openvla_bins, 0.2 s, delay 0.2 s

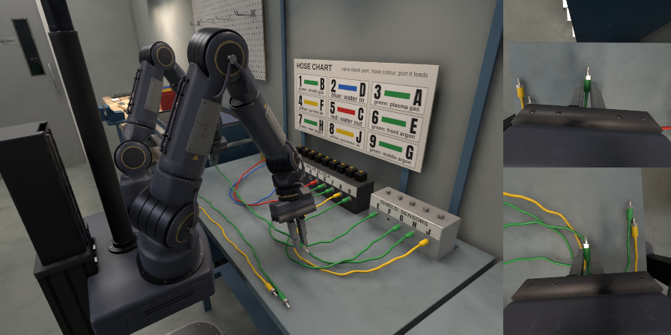R 127 197 785, 22 97 10, -89 24 -38, 12. L -170 -24 1342, -7 74 67, 91 -23 36, 12. Base. Camera 575, -7 -91 -41

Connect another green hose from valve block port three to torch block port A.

153 112 144 126 101 114 0 141 120 132 131 152 138 0 128 128 128
